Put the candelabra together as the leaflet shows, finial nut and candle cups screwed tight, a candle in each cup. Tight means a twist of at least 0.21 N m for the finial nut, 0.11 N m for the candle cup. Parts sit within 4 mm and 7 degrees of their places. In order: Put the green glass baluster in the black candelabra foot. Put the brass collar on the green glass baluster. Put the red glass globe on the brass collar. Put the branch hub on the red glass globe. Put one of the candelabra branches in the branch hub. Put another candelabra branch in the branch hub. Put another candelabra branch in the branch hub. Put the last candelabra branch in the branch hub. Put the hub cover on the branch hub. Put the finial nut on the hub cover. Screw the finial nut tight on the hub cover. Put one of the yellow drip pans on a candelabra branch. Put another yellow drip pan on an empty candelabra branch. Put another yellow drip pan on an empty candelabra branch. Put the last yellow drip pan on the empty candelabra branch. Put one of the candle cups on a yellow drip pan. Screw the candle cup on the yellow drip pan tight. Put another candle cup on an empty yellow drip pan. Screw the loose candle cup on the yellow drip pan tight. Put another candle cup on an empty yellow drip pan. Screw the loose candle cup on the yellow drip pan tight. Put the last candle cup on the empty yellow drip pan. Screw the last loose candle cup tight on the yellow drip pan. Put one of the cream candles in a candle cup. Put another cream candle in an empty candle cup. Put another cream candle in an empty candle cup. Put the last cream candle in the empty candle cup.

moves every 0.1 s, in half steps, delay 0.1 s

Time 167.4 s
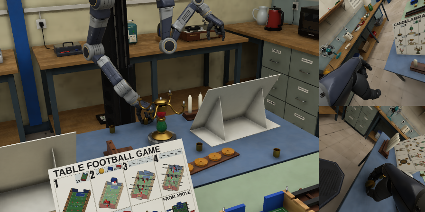C522 R477694674500600500593500537020t515528624i524564625m506563625r490540562l479540556e411609713 L579607758500600500405500530043t515493624i515413626m506456574r490460566l479461560e509614751

R498440501l500500498
R499428503r500501497l500500498
R499426503
R498430501r500501498l500501498
R498438501
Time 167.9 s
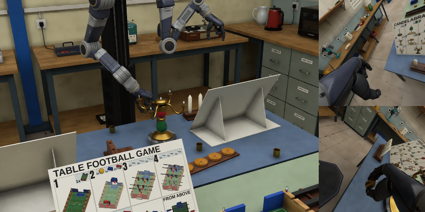C522 R477676674500600499593500537020t515528624i524564626m506563625r490541558l479540553e407607717 L579607759500600500405500530043t515493624i515413626m506456574r490460566l479461560e509614751

R498448501e501496508
R498460501r499501499l500501499
R498470501
R499482503
hold
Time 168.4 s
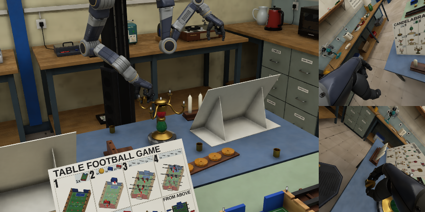C522 R477665674500600499593500537020t515528624i524564626m506563625r490542556l478542551e406605719 L579607759500600500405500530043t515493624i515413626m506456574r490460566l479461560e509614751

hold
hold
B496502500
B484506500
R497498503 B471511500
B464514500
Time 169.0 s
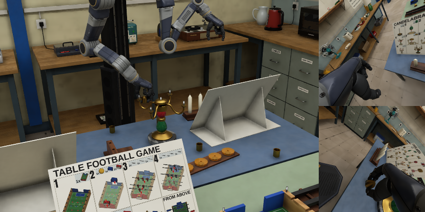C522 R476665675500600500593500537020t515528624i524564626m506563625r490542556l478542551e404605722 L578608760500600500405500530043t515493624i515413626m506456574r490460566l479461560e508614754

B466513500
B477508500
hold
hold
hold
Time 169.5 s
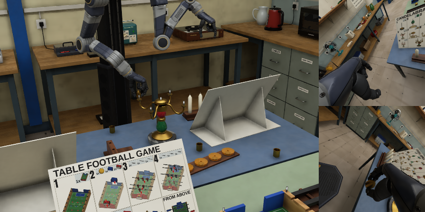C522 R468664693500600498593500537020t515528624i524564626m506563625r490542556l478542551e398605735 L570607779501600498404501530043t515493624i515413626m506456574r490460566l479461560e502614768

hold
hold
hold
hold
hold
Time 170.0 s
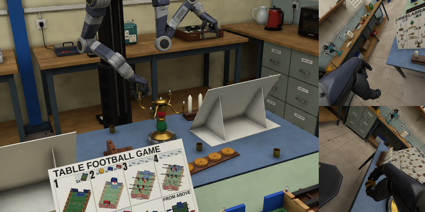C522 R470665689500600500593500537020t515528624i524564626m506563625r490542556l478542551e398605735 L571607774500600500405501530043t515493624i515413626m506456574r490460566l479461560e502614767

hold
hold
R510480477
R517460457
R525450437
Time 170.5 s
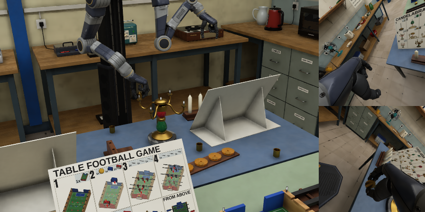C522 R471663687500600500593500537020t515528624i524564626m506563625r490542556l478542551e400606733 L572607774500600500405500530043t515493624i515413626m506456574r490460566l479461560e502614767

R532448423
R536452415
R538456415
R538458415
R538456415
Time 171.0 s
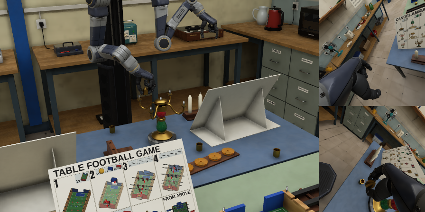C522 R480650667500600500593500537020t515528624i524564626m506563625r490542556l478542551e417615716 L572607774500600500405500530043t515493624i515413626m506456574r490460566l479461560e502614767

R538458415
R537460413500500500500t500519494i498489496m500491497r500501499
R536466415
R534472422
R530480435
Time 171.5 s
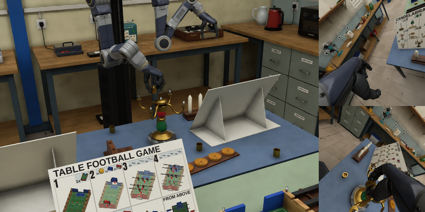C522 R490641645500600500593500538020t514528624i524563625m506563625r490543556l478542551e436613693 L572607774500600500405500530043t515493624i515413626m506456574r490460566l479461560e502614767

R526486445
R517494457
R512500470
R505502485
hold
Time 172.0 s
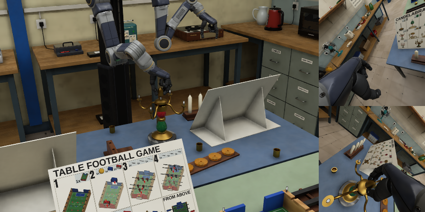C522 R497638629500600500593500538020t514528624i524563625m506563626r490543556l478542551e444607681 L572607774500600500405500530043t515493624i515413626m506456574r490460566l479461560e502614767

hold
hold
hold
hold
R499498503t503519494
hold
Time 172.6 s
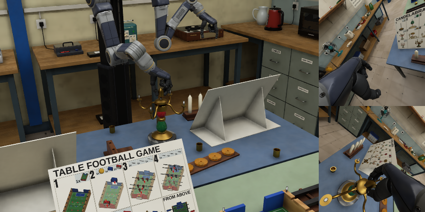C522 R498638627500600500593500538020t514528624i524563625m506563626r490543556l478542551e445607680 L572607774500600500405500530043t515493624i515413626m506456574r490460566l479461560e502614767

R499498503
hold
hold
R497500503
R496504506
R497506508
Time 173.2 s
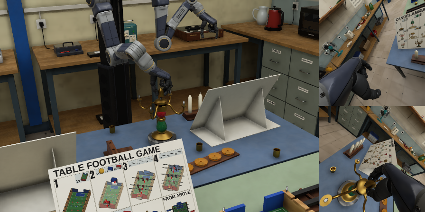C522 R498638628500600500593500538020t515528624i524563625m506563626r490543556l478542551e444607680 L572607774500600500405500530043t515493624i515413626m506456574r490460566l479461560e502614767

R498508505
R499508503
R498510501
R498510501
hold
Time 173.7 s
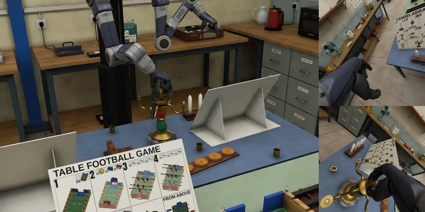C522 R498641628500600500593500538020t515528624i524563625m506563626r490543556l478542551e444608682 L572607774500600500405500530043t515493624i515413626m506456574r490460566l479461560e502614767

R497498503
hold
hold
hold
hold
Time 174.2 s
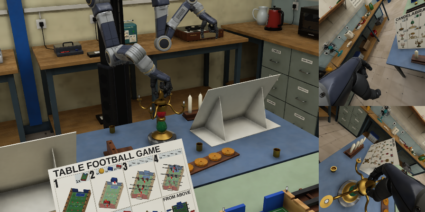C522 R498641628500600500593500538020t515528624i523563625m506563625r490543556l478542551e444608682 L572607774500600500405500530043t515493624i515413626m506456574r490460566l479461560e502614767

hold
R497498503500524500500
R495500504500550500500
R495500504500574500500
R497500503500592500500
R497500503500602500500
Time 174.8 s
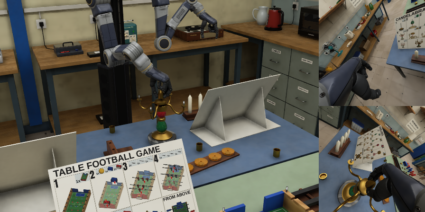C522 R498641628500600500600500495020t514528624i523563625m506563626r490543556l478542551e440611690 L572607774500600500405500530043t515493624i515413626m506456574r490460566l479461560e502614767

R497500503500604500500
R497500503500600500500
R497500503500598500500e496502534
R497500503500598500500
R497500503500598500500
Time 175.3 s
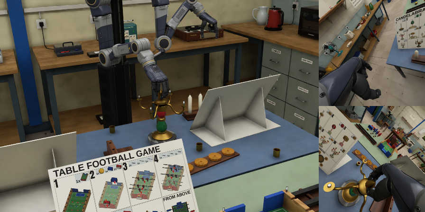C522 R498641628500600500555500416020t514529624i524564625m506563626r490543556l478542551e433615704 L572607774500600500405500530043t515493624i515413626m506456574r490460566l479461560e502614767

R497500503501600502500
R499500503501602502500
R498500501501604502500
R496500501501604502500
R496500501500604500500
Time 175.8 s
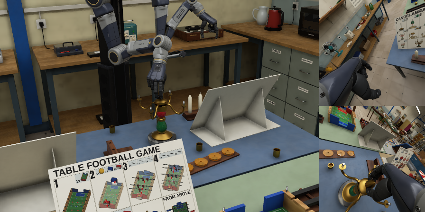C522 R497641628501600500463501407020t514528624i524564625m506563625r490543556l478542551e445612702 L572607774500600500405501530043t515493624i515413626m506456574r490460566l479461560e502614767

R498500501500602500500
R498500501501586502500e582450474
R496500501501564502500t504519494
R496498501500538500500
hold
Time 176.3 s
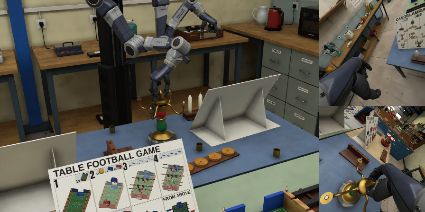C522 R498641629500600500408500460020t515528624i524564625m506562625r490543556l478542551e467601696 L572607774500600500405500530043t515493624i515413626m506456574r490460566l479461560e502614767

hold
Rt502517496i499491498m500492497
R497500499500492500500t501507498i499496499m500497499
R497500499500474500500t500499500i500501500m500501500
R498500501499452498500t500498500i500502500m500502500
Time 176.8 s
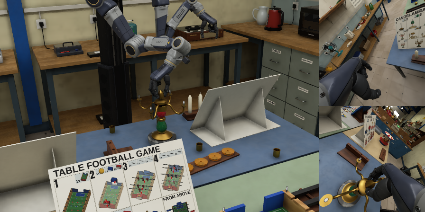C522 R497641629500600500408500460020t516527624i524564625m506562625r490543556l478542551e468600695 L572607775500600500405500530043t515493624i515413626m506456574r490460566l479461560e502614767

R498500501501426497500t500498500i500503500m500503500
R498500501500408500500t499497500i500504500m500504500
R498500501500402500500t499497500
R498500501500400500500t500499500m500505500r500499501l500499501
R498498501499398498500m500503500r500499502l500500503
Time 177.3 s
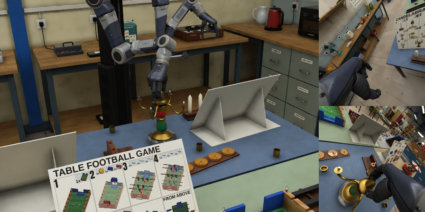C522 R498641629500600501465501406030t515523624i524569625m506568626r490543556l478542551e450610701 L572607774500600500405500530043t515493624i515413626m506456574r490460566l479461560e502614767

R498498501499400498500i500501500r500500505l500499503
R498500501500402500500t499500500r500499504l501498506
R498500501500404500500r500498507l501499503
R497498499499404498500r500499505l500500503
R497498499499404498500r500499504l500500502e496500478
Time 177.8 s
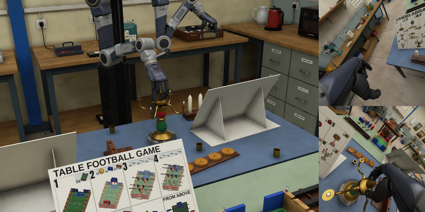C522 R498641629499600501547501412032t515523624i524570625m506570626r490541562l478540557e434615704 L572607774500600500405500530043t515493624i515413626m506456574r490460566l479461560e502614767

R496500500501402497500r500500502
R496500500502400499500
R500500500500400500500l501499501
R500500500499400498500
R498498501502398499500
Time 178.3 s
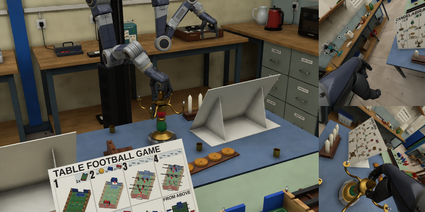C522 R498641629499600500599501485032t515523624i524570625m506570626r490540566l478540559e438613694 L572607774500600500405500530043t515493624i515413626m506456574r490460566l479461560e502614767

R496498501502400499500
R496498501500414500500
R496496501500434500500
R496496501500462500500
hold
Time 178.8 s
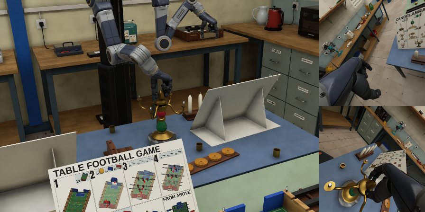C522 R498641629500600500575500566032t515523624i524570625m506570626r490540566l479539559e446604675 L572607774500600500405500530043t515493624i515413626m506456574r490460566l479461560e502614767

hold
hold
R503500501t500502500i500497500m500497500
R504500500t500511500i500489500m500489500
Rt500504499i500498499m500498499
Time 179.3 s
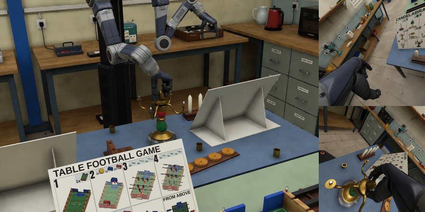C522 R498641629500600500574500568029t515524624i524568625m506568626r490540566l479539559e447603674 L571607774500600500405500530043t515493624i515413626m506456574r490460566l479461560e502614767

R501498502500504500500t501509498i499498499m500497498r500500498l500500499
R501498502500522500500t501516495i499496498m500496497r500500497l500500497
R501498502500546500500t502519494i499493498m500493497l501500497
R501498504500572500500r500500497
R501498504500592500500t503519495i499492498m500493498r500500497l501501498
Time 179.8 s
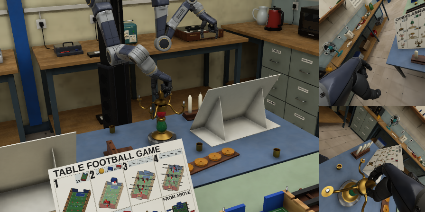C522 R498641628499600500588501548021t515528624i524564625m506564624r490540563l479539557e446606677 L571607774500600500405500530043t515493624i515413626m506456574r490460566l479461560e502614767

R501498504499602498500l500500498
R501498504499602498500r500500497l500500498
R501500502500602500500t504520494l500500498
R501500502500602500500m499493497r500501497l500501498
R501500502499600498500
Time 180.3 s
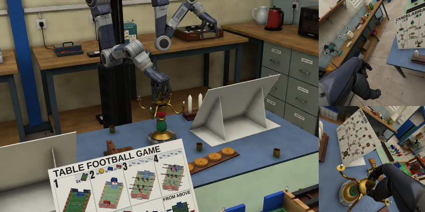C522 R498641628499600501590501457020t514528624i524564625m507563624r490540559l479540553e436614697 L571607774500600500405500530043t515493624i515413626m506456574r490460566l479461560e502614767

R503500501497598499500e489504532
R503498501498598501500r500501498l500501499
R503498501500598500500
R503500501500600500500
R503498501498602501500t505519494i498493498r499502499l500501499
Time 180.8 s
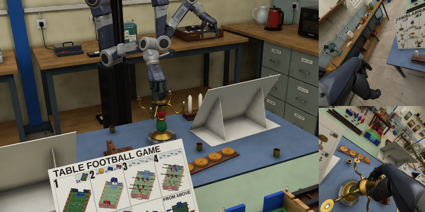C522 R498641628500600501520501402020t513528624i524564625m506563624r490541556l478541552e435614703 L571607774500600500405500530043t515493624i515413626m506456574r490460566l479461560e502614767

R503498501498602501500
R503500501498602501500
R500500500500602500500
R500498500500602500500
R500498500500586500500
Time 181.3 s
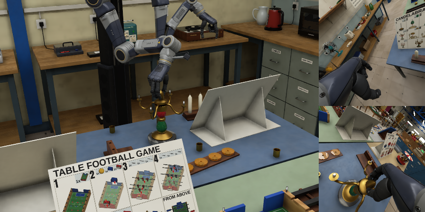C522 R498641628501600500432501427020t514529624i523564625m506564624r490543556l478542551e455608698 L572607775500600500405501530043t515493624i515413626m506456574r490460566l479461560e502614767

R500498500500566500500
R500498500500540500500
R500498500500516500500t506518494i499491497
hold
hold
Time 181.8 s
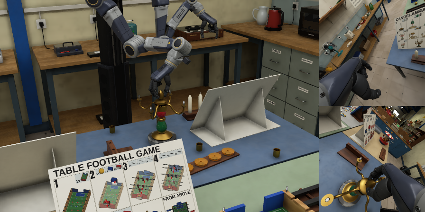C522 R498641629500600500408500461020t515529624i523565625m506564624r490543556l478542551e467600693 L572607774500600500405500530043t515493624i515413626m506456574r490460566l479461560e502614767

R500498500499498498500t504515496i499492498m500493498
R499498498499492498500t501506499i499496499m500497499
R499498498500474500500t499499500i500501500m500501500
R499500498500452500500t499498500i500502500m500502500
R499500498499424498500t500497500i500503500m500503500
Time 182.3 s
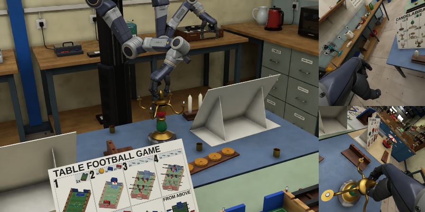C522 R498641628500600500414500449023t515528624i523567625m505566625r490543556l478542551e465602694 L572607774500600500405500530043t515493624i515413626m506456574r490460566l479461560e502614767

R498500501499406498500m500502500
R499498503500398500500i500501500
R498498501500396500500
R497500499500396500500t500499500r500499501l500500501
R498500501500398500500r500498502l500499502
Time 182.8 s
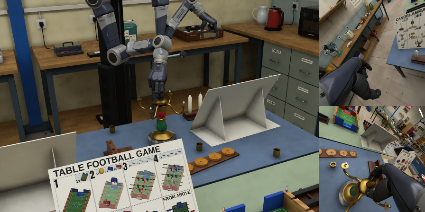C522 R498641628500600501488501401028t515525624i523569625m506568625r490543556l478542551e444612701 L572607775500600500405500530043t515493624i515413626m506456574r490460566l479461560e502614767

R498500501499400498500t500499500i500501500m500501500r500499504l500499503
R498500501499400498500t500499500m501502500r500499503l501498505
R496500501499402498500r500499506l501499503e480502486
R497500499499402498500
R496500500502400499500r500500504l501499503
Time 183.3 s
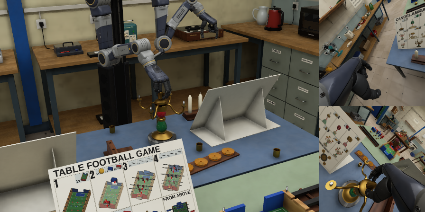C522 R498641629499600500573500432031t515524624i524570625m506570625r490540562l478540556e432615702 L572607774500600500405500530043t515493624i515413626m506456574r490460566l479461560e502614767

R497498499502398499500r500500502e526486440
R497498499502396499500r500500502
R497500499502396499500l500500501
R498498501502396499500
R498498501500398500500
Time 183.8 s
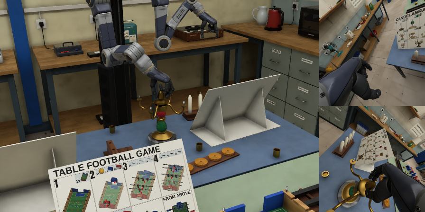C522 R498642628500600500597500523032t515523624i524570625m506570625r490540566l479539559e439611686 L572607774500600500405500530043t515493624i515413626m506456574r490460566l479461560e502614767

R496498501500412500500
R496496501502434499500
R496496501502462499500
R497498503500486500500
hold
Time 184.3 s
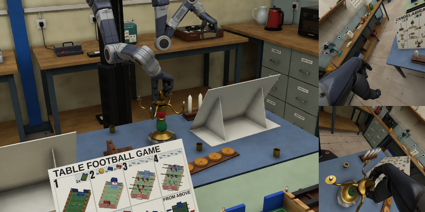C522 R498641628500600500566500575031t515524624i524570625m506570625r490540566l478539559e445602670 L572607774500600500405500530043t515493624i515413626m506456574r490460566l479461560e502614767

hold
Rt500502500i500499500m500498500l501500501
Rt500510500i500490500m500490500
Rt500503500i500499500m500499500
Rt501509498i500498499m500499499r500500498l500500498
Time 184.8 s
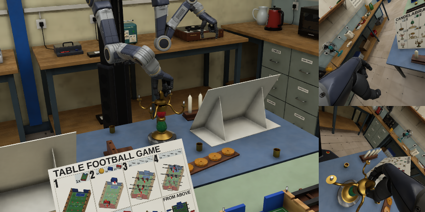C522 R498641628500600500566500575024t515526625i524565625m507565625r490540566l479539560e445602670 L572607774500600500405500530043t515493624i515413626m506456574r490460566l479461560e502614767

Rt501515495i499497498m499498498r500500497
Rt501518494i499494498m499494497r500500497l501500497
Rt501519494i499492498m500493498r500500497l501501497
R501498504500518500500r500500497
R502498506500542500500r500500497l500500498
